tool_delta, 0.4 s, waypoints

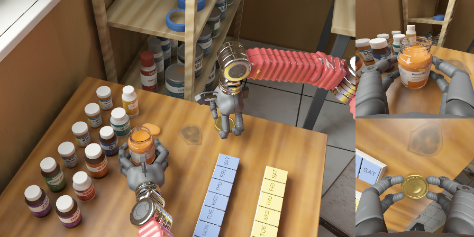R 130 834 697, -1 100 0, -25 0 97, 43, tips 20 -28 137, 18 30 133, -18 31 134, -18 -31 133. L -100 837 613, -16 22 96, 99 0 16, 63, tips 18 39 146, 18 -39 147, -18 -38 146, -18 38 146. Camera 885, 0 76 65, 100 0 0

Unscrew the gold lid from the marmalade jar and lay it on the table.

R482501542500499505486t499519492i501474488m501473488r501526489 L500500500500500499485t500463488i500550480m500548481r500450479
